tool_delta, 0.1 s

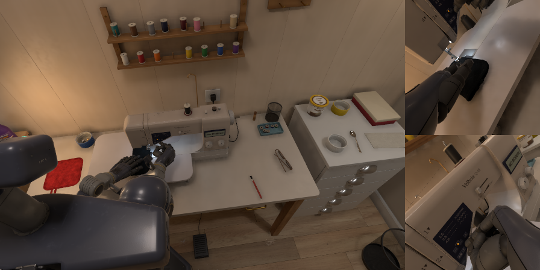R -227 824 639, -47 24 85, 88 0 48, 0, tips 21 44 80, 17 47 124, 6 43 75, -10 40 66, -23 39 60. L -380 942 528, 3 98 19, -41 18 -90, 30, tips 56 -104 74, 27 -144 97, 5 -154 102, -18 -145 97, -39 -123 85. Base. Camera 1749, -3 77 64, 100 4 0

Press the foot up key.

R502508496499500500500t500500500i500501501m500500501r500500500l500500500 L502498507500500500499t500500500i500500500m500500500r499501500l500500500 B500500500
